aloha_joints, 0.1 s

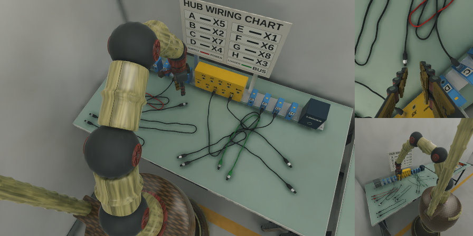R joints -14 29 31 83 0 36 58, 624 147 955, 1 1 -100, 70 72 1, 28. Torso joints 339. Base. Camera 76 -202 1923, 37 27 -89, 44 -89 -9
[-0.240, 0.500, 0.545, 1.455, 0.006, 0.623, 1.005, 0.21, 0.339, 0.000, 0.000, 0.000]

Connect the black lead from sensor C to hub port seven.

[-0.212, 0.472, 0.565, 1.498, -0.001, 0.600, 1.149, 0.21, 0.339, 0.000, 0.000, 0.000]
